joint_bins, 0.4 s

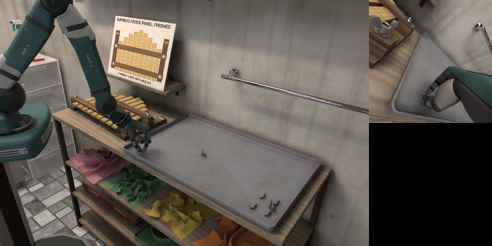R joints -2 29 140 -27 -13, 478 22 30, 3 -14 -99, 98 22 0, 3, tips 15 34 124, 16 59 125, 6 44 69. Torso joints 618. Base. Camera 399 -974 650, 22 86 -46, 97 -25 0

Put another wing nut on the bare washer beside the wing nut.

128 111 130 143 128 0 127 124 129 128 131 129 128 128 126 128 128 128 128
